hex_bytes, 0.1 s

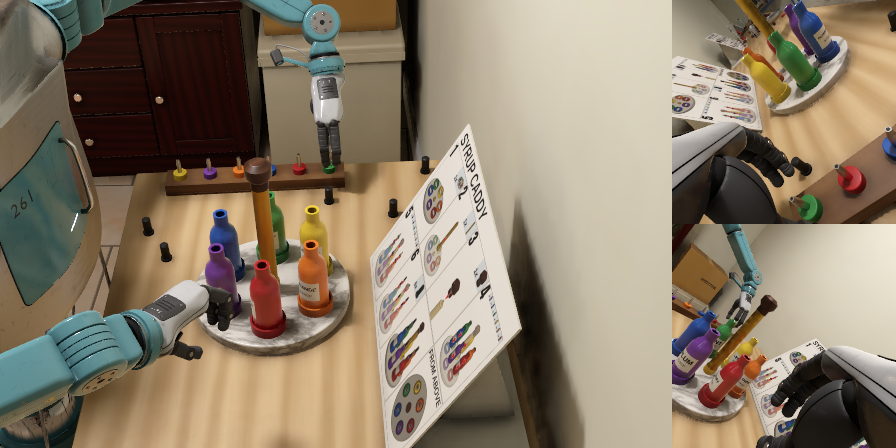R -194 833 790, 24 91 33, 55 -41 73, 30, tips 15 24 124, 24 69 125, 6 69 125. L -50 958 1361, 2 100 -1, -16 2 99, 46, tips 15 -16 124, 24 -78 126, 6 -77 125. Base. Camera 1026, -2 64 77, 100 4 0

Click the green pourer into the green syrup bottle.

800800800800800800AFB8008008008008008008008008007F980284D8107F180E874800800800800800800800800800800800800
